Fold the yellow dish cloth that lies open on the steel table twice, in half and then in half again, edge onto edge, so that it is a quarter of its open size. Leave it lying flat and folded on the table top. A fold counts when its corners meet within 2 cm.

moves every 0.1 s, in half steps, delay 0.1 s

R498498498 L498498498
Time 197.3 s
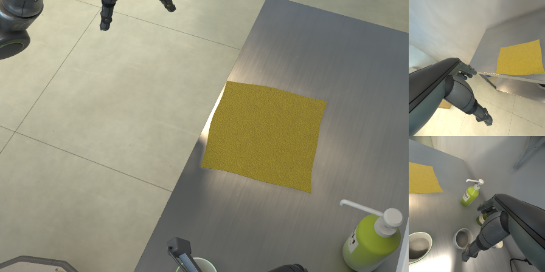C560 R516684290500600500593500537114t518487647i525624648m505625649r485625645l467623622e458694236 L460678428500600500407500463114t518513647i525376648m505376649r485375645l467377622e384689431

L503502495500502500500t500497501i500501501m500501500r500501500l500501500
L513508492500504500500t500493502i500504501m500502500r500504500l500503502
L531520482498510498500t500497501i500503501m500503500l500502501
L551532470496518499500t500496501i500502500m500502500r500505500l500503502
L572546458493524497500t500489502i500503500m500503500r500505500l500503502
L590556449493530497500t500500499i500500499m500503500r500503500l500499500
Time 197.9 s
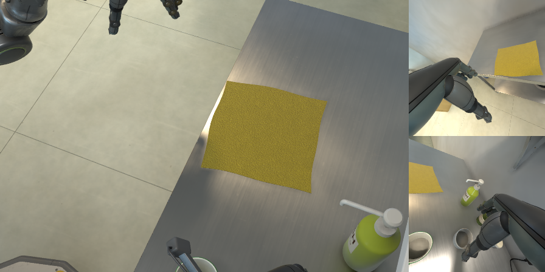C560 R516684290500600500593500537114t518487647i525624648m505625649r485625645l467623622e458694236 L464681426500600499405499468111t518508648i525381650m505378649r485379645l467380624e386691427

L601564442493532495500t500499499i500500498m500505500r500504500l500501500
L607568439493534495500t500502498i500500497m500505500r500505500l501503502
L608568437493534495500t500497499i500504498m500508500r500505500l500505502
L608570437493534495500t500495500i500501499m500505500r500505500l500505502
L606570437493534493500t500494500i500503500m500507500r500505500l500506503
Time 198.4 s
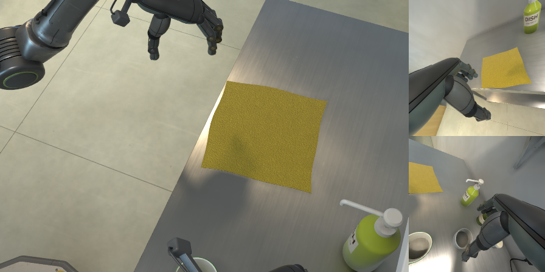C560 R516684290500600500593500537114t518487647i525624648m505625649r485625645l467623622e458694236 L484693415500600494401499489099t518503648i525388649m505385649r485386645l467385626e394694413

L607572439493534493500t500493500i500506500m500505500r500506500l500507503
L607574439493534493500t500492500i500509500m500508500r500505500l500508502
L605576442493532493500i500505500m500505500r500505500l500503501
L601576442493530495500t500495500i500505500m500505500r500505500l500503500
L594578446493526495500t500495500i500505500m500505500r500505500l500500499
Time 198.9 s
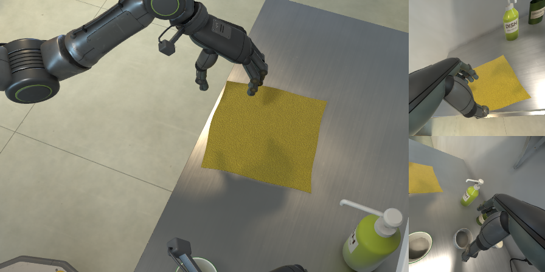C560 R516684290500600500593500537114t518487647i525624648m505625649r485625645l467623622e458694236 L506708402499599488401501514080t518493648i525396649m505395649r485394645l468397631e405690403

L583578452495520495500t500495500i500505500m500505500r500505500l500500499
L566582461497514494500t500495500i500504500m500505500r500505500l499497498
L549576470t500494500i500503500m500501500l499499498
L533564482t499500500i500501500m500501500r500501500l499496498
L520544488t500501500m500501500l499500498
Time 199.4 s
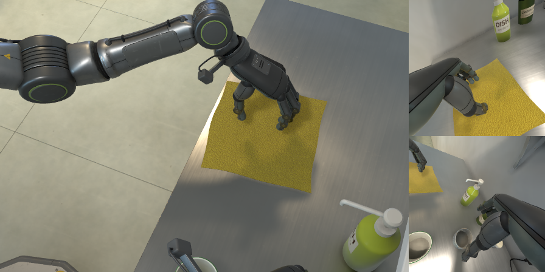C560 R516684290500600500593500537114t518487647i525624648m505625649r485625645l467623622e458694236 L523725393498599485404503528066t518486648i525402649m505402649r485402645l468400632e417680397

L509522494t500501500r500501500
L500508498500500498500r500501500l500501500
hold
hold
hold
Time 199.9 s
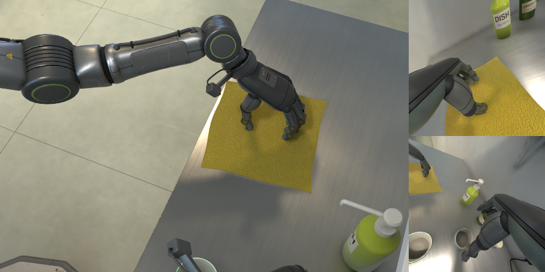C560 R516684290500600500593500537114t518487647i525624648m505625649r485625645l467623622e458694236 L526731391499599484404504528066t518486648i525403649m505402649r485402645l467400630e419678395

hold
hold
L496496501
L494494501
hold
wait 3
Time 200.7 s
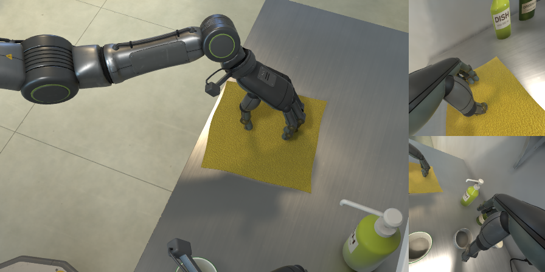C560 R516684290500600500593500537114t518487647i525624648m505625649r485625645l467623622e458694236 L526731391500599484404504528066t518486648i525403649m505402649r485402645l467400630e418678395

L496500501
L496504501
L496508501
L496512499
L496512499
L496512499
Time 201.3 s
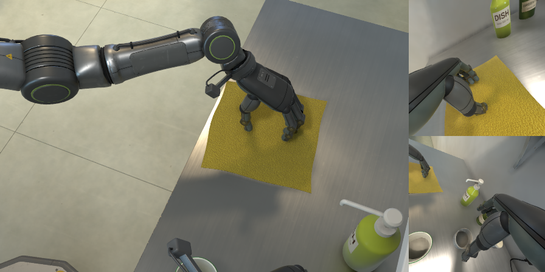C560 R516684290500600500593500537114t518487647i525624648m505625649r485625645l467623622e458694236 L526732391500599484404504528066t518486648i525403649m505402649r485402645l467400630e418678395

L496512501
L496512501
L496498501
hold
hold
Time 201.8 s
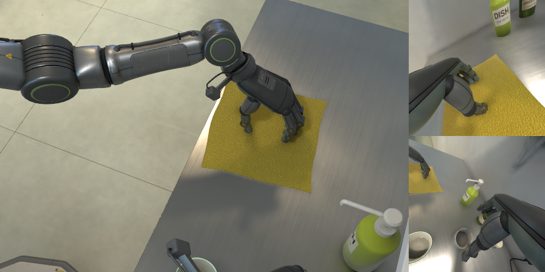C560 R516684289500600500593500537114t518487647i525624648m505625649r485625645l467623622e458694236 L526734391499599485404504528066t518486648i525403649m505402649r485402645l467400630e419678395

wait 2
Lt499499500
hold
L489498496
L482500491500502498500
L468500480500504498500
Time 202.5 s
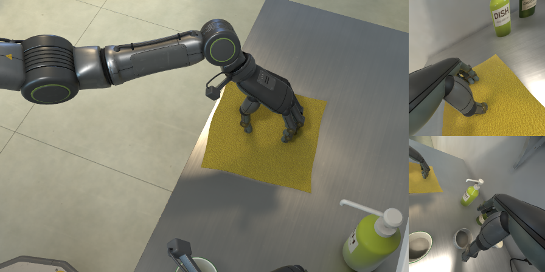C560 R516684290500600500593500537114t518487647i525624648m505625649r485625645l467623622e458694236 L526734391499599485404504528065t518485648i525403649m505402649r485402645l467400630e419678395

L454502470500506500500
L442502460500508500500t500502501
L437502455500508500500t501502501
L435502455498508500500
L435504455498508500500t502502500
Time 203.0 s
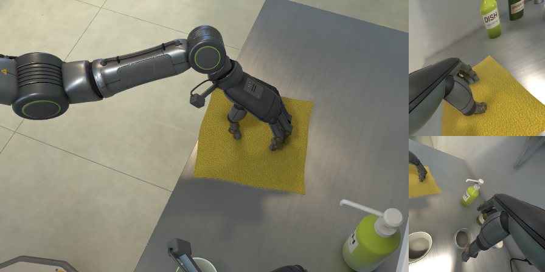C560 R516684290500600500593500537114t518487647i525624648m505625649r485625645l467623622e458694236 L518734386500599485405504532065t516485648i525403649m505402649r485402645l467400630e411689392

L442504462498508500500
L454504470t502503500
L470502481498504500500t503503500
hold
hold
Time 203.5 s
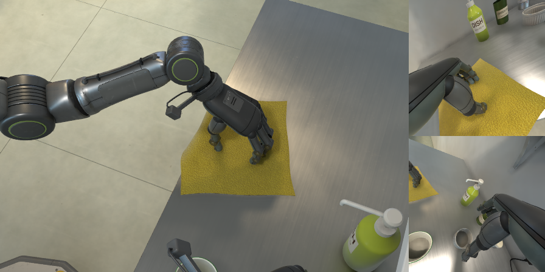C560 R516684289500600500593500537114t518487647i525624648m505625649r485625645l467623622e458694236 L508734379499599485407504536065t517485648i525403649m505402649r485402645l467400630e403697387

hold
L496502499t502502500
hold
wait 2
L496502499500500502500
L498504498501500506500
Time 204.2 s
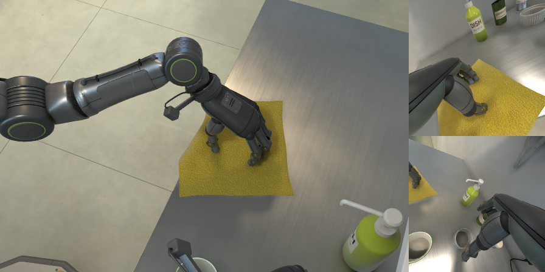C560 R516684290500600500593500537114t518487647i525624648m505625649r485625645l467623622e458694236 L507734378498599485407504536066t518486648i525403649m505402649r485402645l467400630e403698386

L498506498501500506500
L498504498t501501500
Lt499499500
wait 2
Lt499499500
L496504501
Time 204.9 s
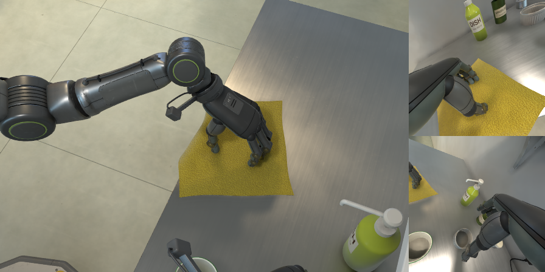C560 R516684289500600500593500537114t518487647i525624648m505625649r485625645l467623622e458694236 L507734378497599486407502536066t518486648i525403649m505403648r485402645l467400630e404697386

L496506501m499500501
L496508499500504502500
L493508497500508502500
L493508493500516502500t500499500m500500502
L490508490498524502500
L487510486498532502500
L485510485498536502500m501498502
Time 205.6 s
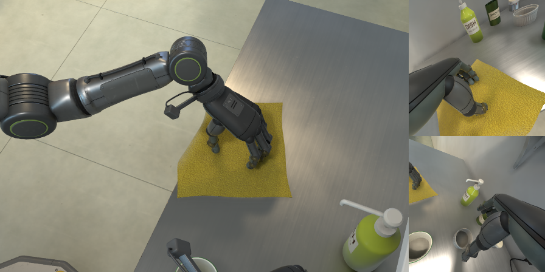C560 R516684290500600500593500537114t518487647i525624648m505625649r485625645l467623622e458694236 L507734377496599487410502543065t518486648i525403649m504404649r485402645l467400630e405696387

L485510485499538504500
L485508485499536504500m501496501
L486508488499530504500
L486508490499524504500
Lm500496501
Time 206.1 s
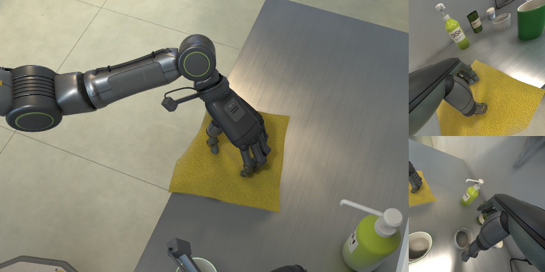C560 R516684290500600500593500537114t518487647i525624648m505625649r485625645l467623622e458694236 L505734375493599488424503564065t517486648i525403649m505404649r485402645l467400630e408692388

hold
Lm500497502
L494508499500502502500m500497502
Lt501500500
hold
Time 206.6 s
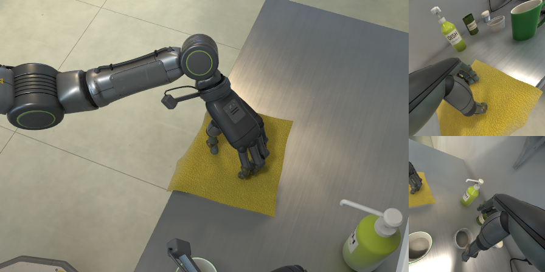C560 R516684289500600500593500537114t518487647i525624648m505625649r485625645l467623622e458694236 L504734374492599488427503568065t518486648i525403649m505403649r485402645l467400630e409691389

hold
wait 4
L494508499501504504500
L493508497501508504500
L493508495501512504500
L493508495501514504500
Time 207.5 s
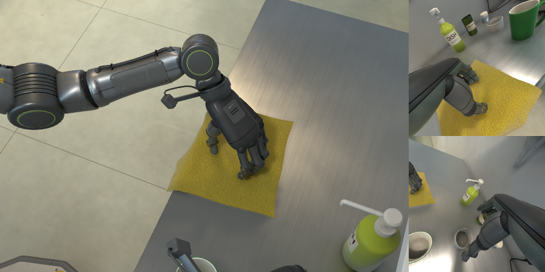C560 R516684290500600500593500537114t518487647i525624648m505625649r485625645l467623622e458694236 L504734374493599488428503569065t518486648i525403649m505403649r485402645l467400630e410691389

L493508495501512504500
hold
hold
hold
L494496499501502504500
L492484500498502502500i500501500
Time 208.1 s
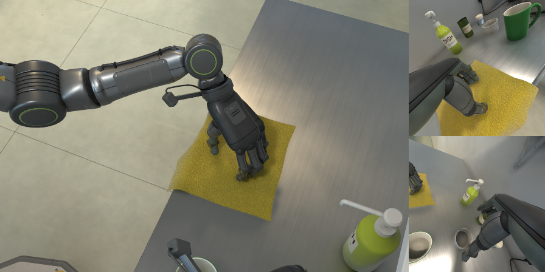C560 R516684290500600500593500537114t518487647i525624648m505625649r485625645l467623622e458694236 L504734373492599489433503574065t518486648i525403649m505403649r485402645l467400630e411689389

L482468499495496495500
L467456498489490486500i501500500m500500499r500501500l500501500
L451458497483484477500t500499500i500501500m500503499
L438468495478482471500i500501500
L432480494476480468500t500497500i500502500m500502499
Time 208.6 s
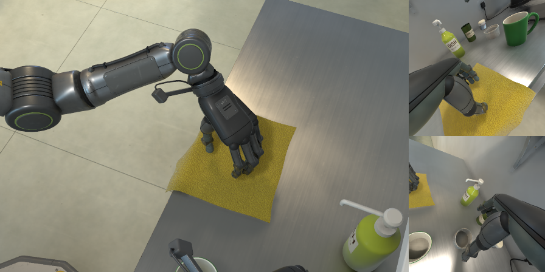C560 R517684289500600500593500537114t518487647i525624648m505625649r485625645l467623622e458694236 L501729373496599485431508572066t518486648i525403649m505401650r485403645l467401630e405695390

L429486493474478468500t500492500i500504500m500502499r500501500l500501500
L429490493473478466500t500499500i500501500
L429492493473478466500t500495500i500503500m500503500r500501500
L429496493473478466500t499503500i500499500m500501500
L431500492473478466500t499502500m500501500r500501500l500501500
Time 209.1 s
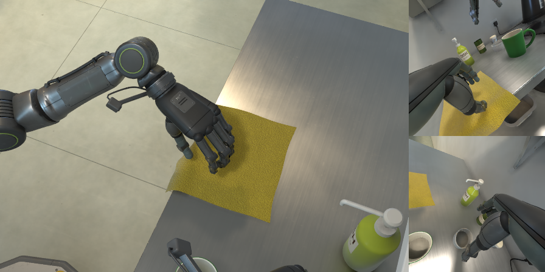C560 R516684290500600500593500537114t518487647i525624648m505625649r485625645l467623622e458694236 L488725371523592470426537556058t518481648i525406649m505405649r485404645l467402630e381712387

L434506494473480464500i500499500
L436510494473482464500t500501500i500501500m500501500r500502500l500501500
L440520495475484462500t500499500i500501500
L444528496475484462500i500501500
L453546501476488460500t500497500i500501500l500501500
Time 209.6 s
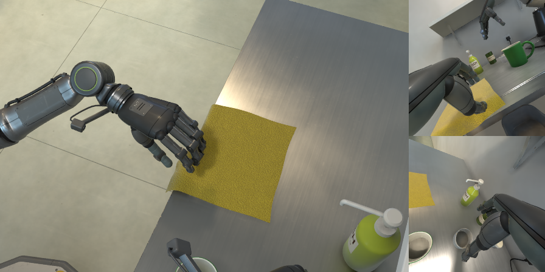C560 R516684290500600500593500537114t518487647i525624648m505625649r485625645l467623622e458694236 L476726369549577459432563537059t518483648i525406649m505406649r485406645l467403630e357722380

L464560503478492459500t500499500r500501500l500500499
L486566503481496463500t500498500i500501500r500502500l500502500
L508562499484496468500t500493499i500504500m500502500l500502500
L525542493490498478500t500499500i500502500
L530522488494498489500t500496500i500502500m500501500r500503500l500504500
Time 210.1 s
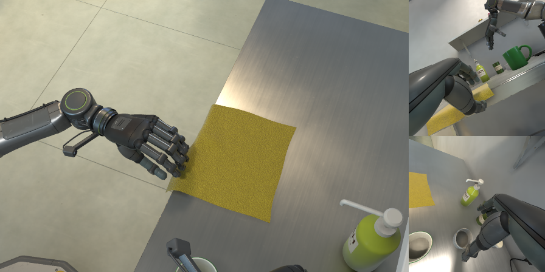C560 R516684290500600500593500537114t518487647i525624648m505625649r485625645l467623622e458694236 L471735368568557453448582524056t518480648i525407649m505406649r485407645l467404630e345725376

L522504490t500501500i500501500r500501500l500501500
Lt500498500i500503500m500504500r500504500l500503500
L500496498t500498500i500504500r500504500l500504500
L494494501t500496500i500505500m500504500r500505500l500505500
L494494503i500504500m500504500r500504500l500505500
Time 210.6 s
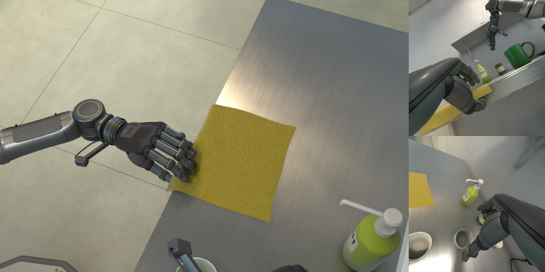C560 R516684290500600500593500537114t518487647i525624648m505625649r485625645l467623622e458694236 L476738367572550452454586521047t518476648i525412649m505411649r486412645l467409630e349724375

L494494503t500497500i500504500m500504500r500504500l500504500
L494494501t500497500i500504500m500504500r500504500l500504500
L494494501t500497500i500504500m500504500r500505500l500504500
L494494501t500496500i500504500m500504500l500504500
Lt500496500i500504500m500504500r500504500l500504500
